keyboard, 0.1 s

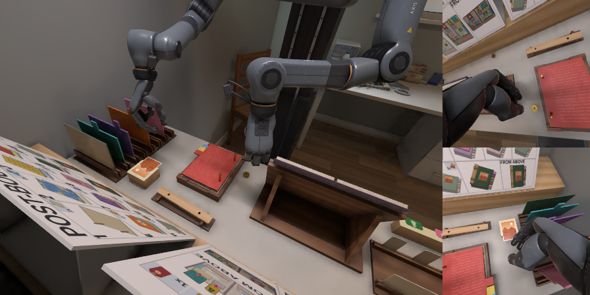R -170 351 517, 55 83 -9, -79 49 -37, 18, tips 17 30 124, 25 64 125, 6 64 125, -13 40 67. L 113 372 436, 9 90 43, 0 -44 90, 10, tips 17 -33 124, 25 -60 124, 6 -61 125, -14 -61 121. Base. Camera 513, 5 64 77, 100 -8 0

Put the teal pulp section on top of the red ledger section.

R> a13 r6 k1 q4 j3
